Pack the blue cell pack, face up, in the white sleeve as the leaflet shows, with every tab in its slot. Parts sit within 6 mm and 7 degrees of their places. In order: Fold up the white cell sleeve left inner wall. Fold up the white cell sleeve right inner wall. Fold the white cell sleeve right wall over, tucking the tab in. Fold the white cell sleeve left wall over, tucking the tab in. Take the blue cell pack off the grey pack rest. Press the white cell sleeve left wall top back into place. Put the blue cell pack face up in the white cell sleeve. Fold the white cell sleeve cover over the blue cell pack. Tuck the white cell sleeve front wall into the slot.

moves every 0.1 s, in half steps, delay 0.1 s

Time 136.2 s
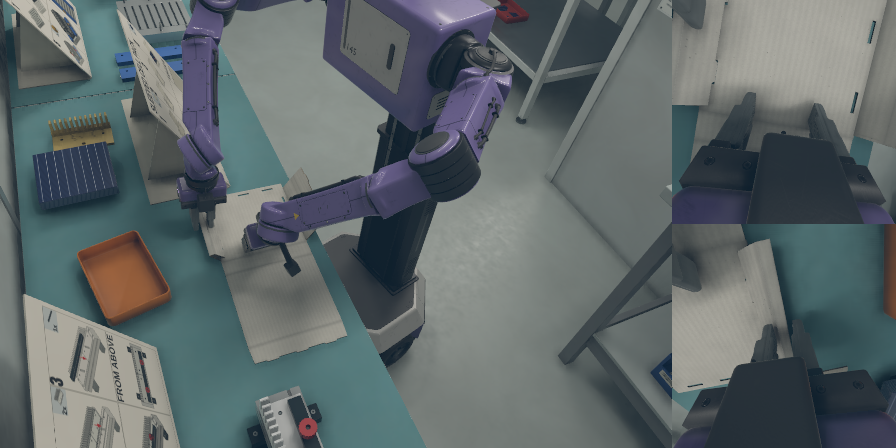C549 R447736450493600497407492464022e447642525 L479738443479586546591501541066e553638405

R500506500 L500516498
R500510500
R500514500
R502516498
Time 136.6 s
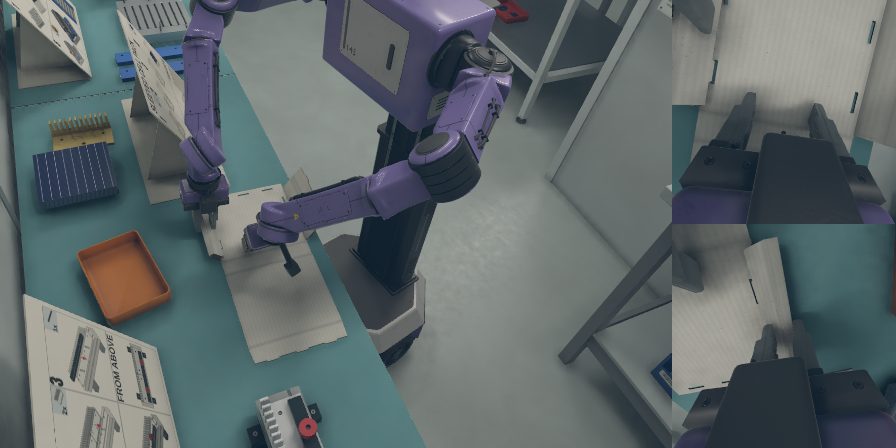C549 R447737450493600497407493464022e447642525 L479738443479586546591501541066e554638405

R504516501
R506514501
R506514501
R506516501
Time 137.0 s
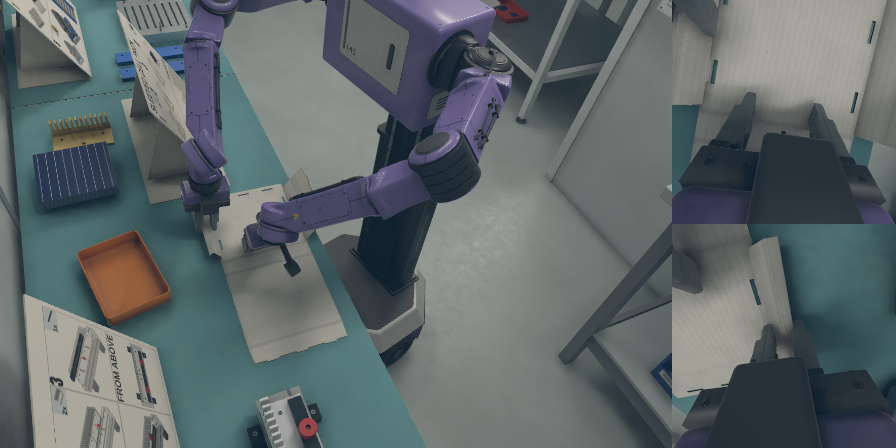C549 R448738451493600497407492464023e448642525 L479738443479586546591501541066e553638405

R506516501
R506516501
R504514501
R504512501
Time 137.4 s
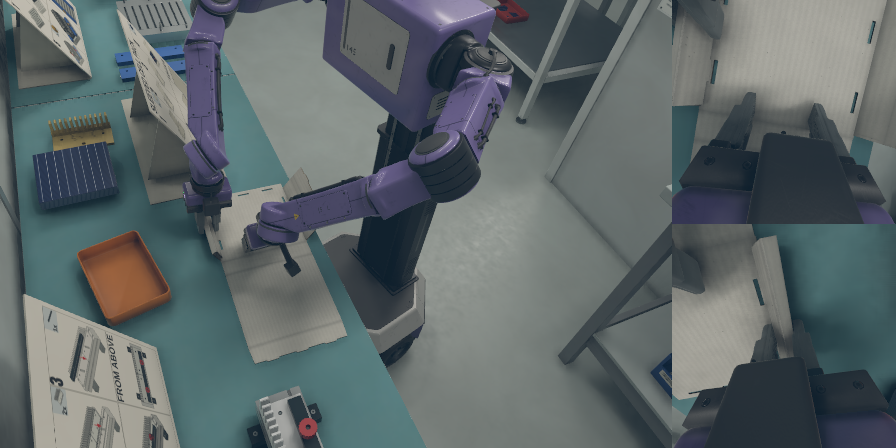C549 R449739451493600497407492464022e448643525 L479738443479586546591501541066e553638405

R504512501
R504512501
R504514501
R506516501
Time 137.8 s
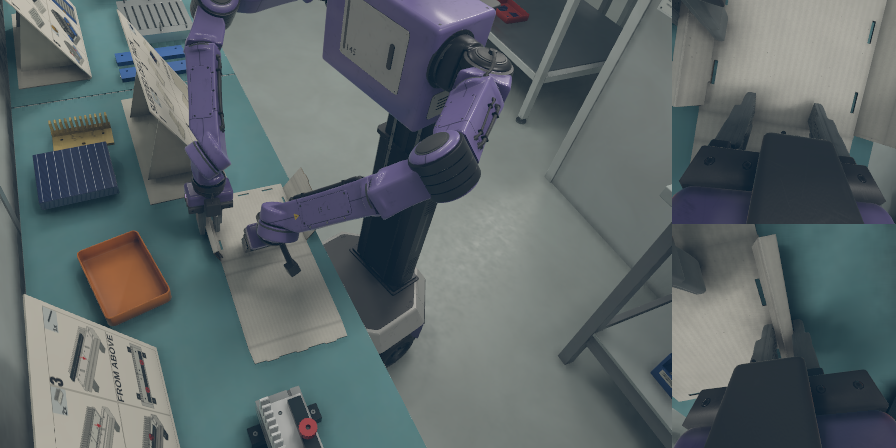C549 R449740451493600497407492464023e448643525 L479738443479586546591501541066e553638405

R506516501
R508518501
R508518501
R510518502
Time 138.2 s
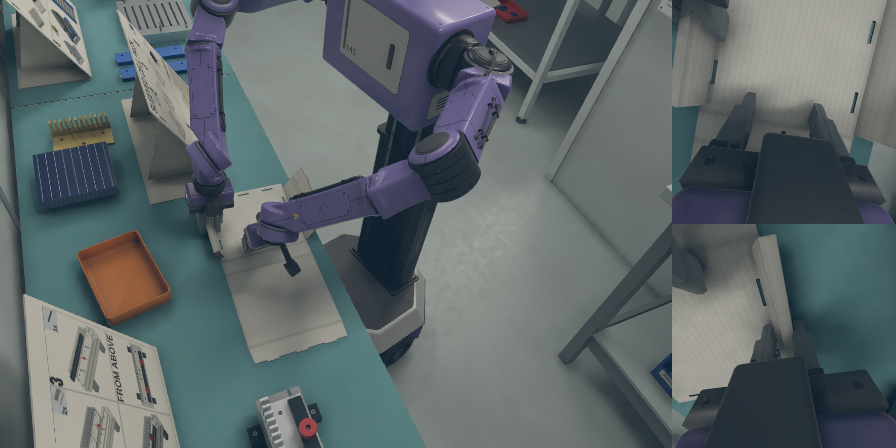C549 R449740451492600497407492464023e448643525 L479738443479586546591501541066e553638405

R509518504
R509520504
R509520504
R508518503
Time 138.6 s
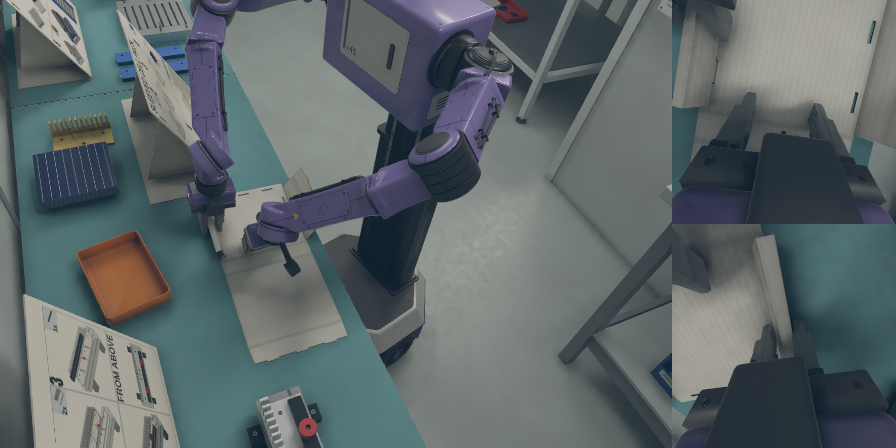C549 R450740452492600497407491464023e448642525 L479738443479586546591501541066e553638405

R508518503
R508518503
hold
R506518501
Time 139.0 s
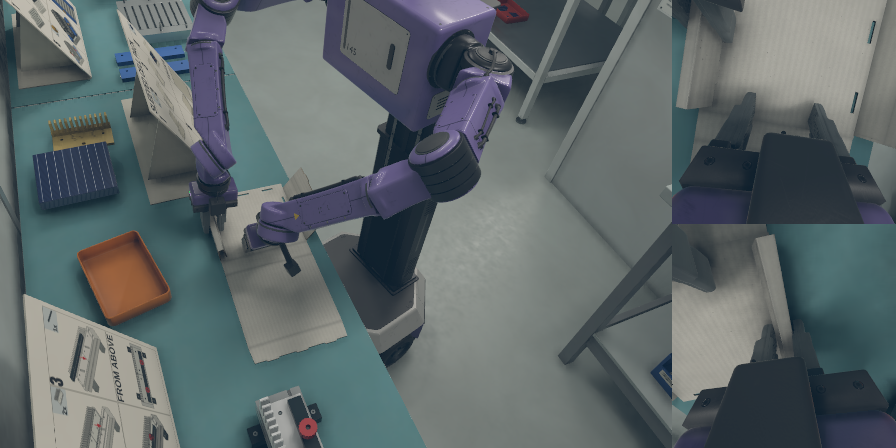C549 R451740452492600497407491464023e448642525 L479738443479586546591501541066e553638405

hold
hold
hold
hold
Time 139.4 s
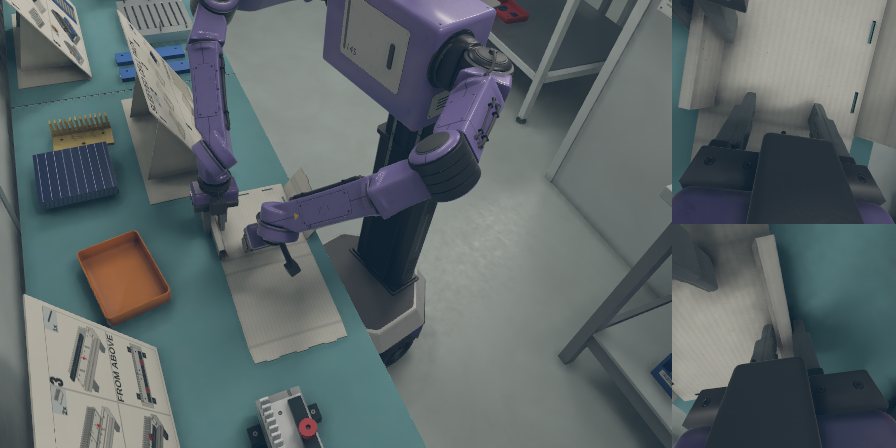C549 R452740452492600497407491464023e448642525 L479738443479586546591501541066e553638405

R498502500
R499500504503500494500
R497494504503500492500
R497488504504500491497
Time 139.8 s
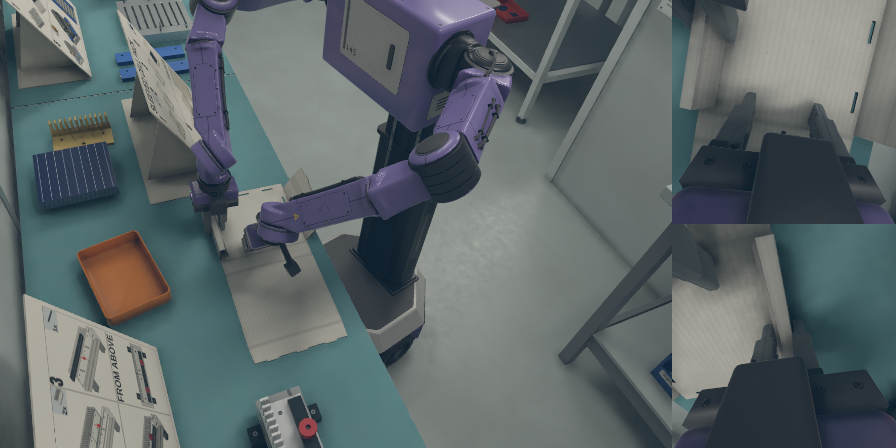C549 R452739452494600497407493464022e448641525 L479738443479586546591501541066e553638405

R498486502504500491500
R498488498504500491494
R498494498503500492500
R498496498
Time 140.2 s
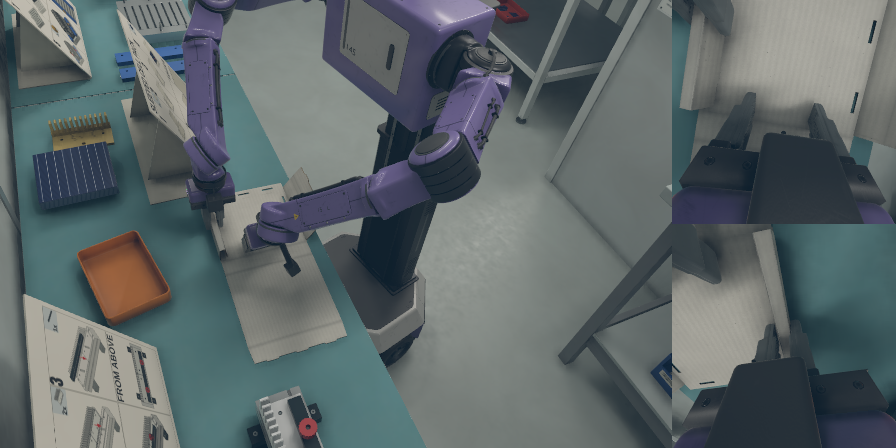C549 R452737453499600500407499464017e447641526 L479738443479586546591501541066e554638405

R498500498501500496500
R498500498500500498496
R498502498
R498504498
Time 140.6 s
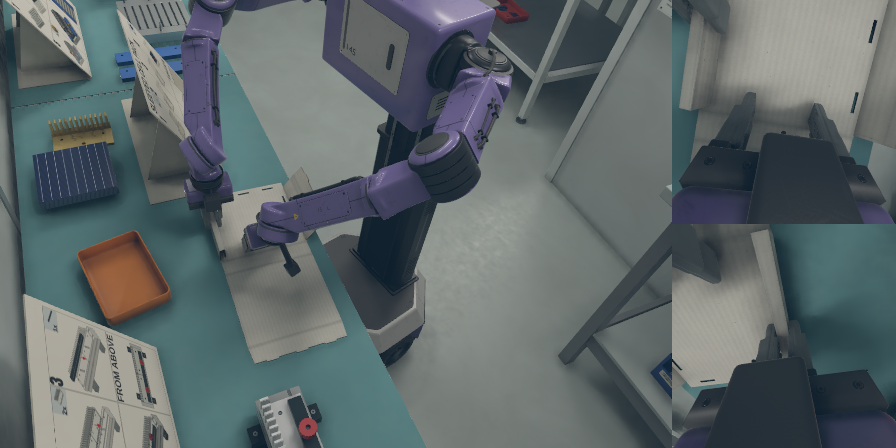C549 R451737453501600500407501464014e447642526 L479738443479586546591501541066e554638405

hold
R498506498
hold
R498506498 L498514498
